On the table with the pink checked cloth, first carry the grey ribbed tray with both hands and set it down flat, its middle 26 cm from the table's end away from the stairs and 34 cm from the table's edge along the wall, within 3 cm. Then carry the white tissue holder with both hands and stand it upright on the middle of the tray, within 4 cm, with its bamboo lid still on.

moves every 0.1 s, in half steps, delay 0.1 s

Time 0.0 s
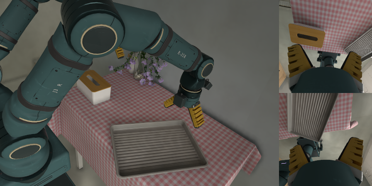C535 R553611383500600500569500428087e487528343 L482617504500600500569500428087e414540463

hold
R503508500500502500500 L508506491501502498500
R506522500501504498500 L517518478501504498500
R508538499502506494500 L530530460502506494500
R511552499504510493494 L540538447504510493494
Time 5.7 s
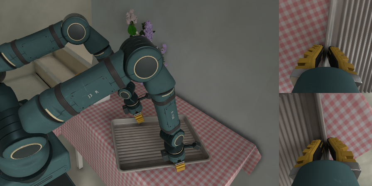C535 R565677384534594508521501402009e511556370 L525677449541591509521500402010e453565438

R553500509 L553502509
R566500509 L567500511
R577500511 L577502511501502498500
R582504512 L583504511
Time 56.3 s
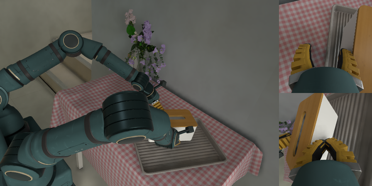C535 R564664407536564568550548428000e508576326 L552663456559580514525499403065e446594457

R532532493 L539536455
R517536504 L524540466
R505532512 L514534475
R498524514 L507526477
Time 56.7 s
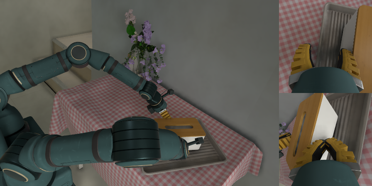C535 R570672402536564568551548428000e513583323 L558671452559580514525499403065e451601453

R496512517
L503506481
hold
hold
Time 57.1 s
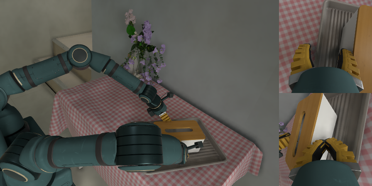C535 R570675402536563568551548428000e513584323 L558673451560579514524499403066e452601453

hold
R496496517 L503504484
R497494503 L500502497
R498488487e493498481 L494494510
R488468474 L477470517
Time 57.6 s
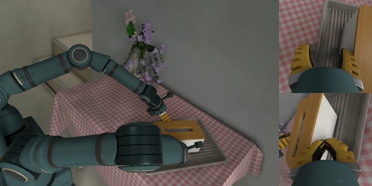C535 R570674402536563569551548429000e513584323 L558673452560579513524498403068e451602453

R475444465 L460442521
R459426468 L447426515e448432526
R454420474500500500540 L445420505e444430523
R455424479500500500540 L449424498
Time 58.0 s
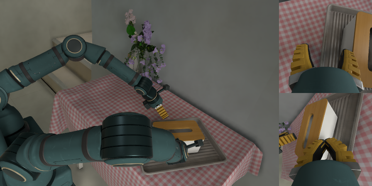C535 R564662395536563569551549429000e501569320 L549661455560579513524498403072e441588459

R459434483500500500540 L456434499
R469448487500500500540 L466448500
R477462490500500500540 L474462499
R487480494502498501540 L486480498
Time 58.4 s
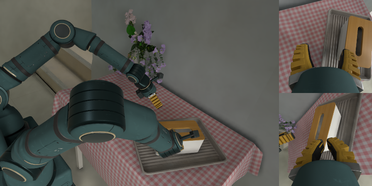C535 R556649391536563569551548429034e489558322 L540648455560579513524498403072e433578460

R496494499500498500529
R502500501500500500500
R502500501
hold
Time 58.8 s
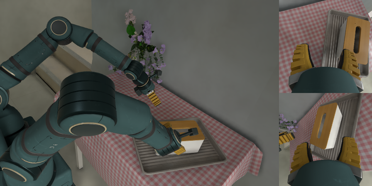C535 R555647391536563569551549429072e488558322 L539646455560579513524498403072e432577460

hold
hold
hold
hold
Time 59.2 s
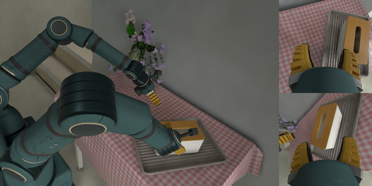C535 R555647391536563569551549429072e488558322 L539646455560579513524498403072e432577460

hold
hold
hold
hold
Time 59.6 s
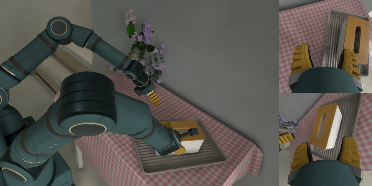C535 R555647391536563569551549429072e488558322 L539646455560579513524498403072e432577460

done
